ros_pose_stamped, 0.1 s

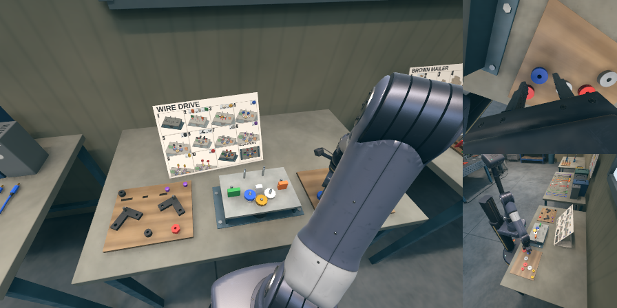R 366 -276 56, 0 0 -100, 69 -73 0, 54. Base. Head -10 46. Camera 20 139 677, 69 -12 -72, -17 -99 0
pose: {position: {x: 0.3662, y: -0.2760, z: 0.0563}, orientation: {x: 0.929, y: 0.370, z: 0.000, w: 0.001}}
gripper: {position: 0.0536}
base: {forward: 0.0000, left: 0.0000, turn_left: 0.000}
head: {pan: -0.170, tilt: 0.802}

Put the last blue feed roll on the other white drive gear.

pose: {position: {x: 0.3667, y: -0.2763, z: 0.0369}, orientation: {x: 0.934, y: 0.358, z: 0.000, w: 0.001}}
base: {forward: 0.0000, left: 0.0000, turn_left: -0.001}
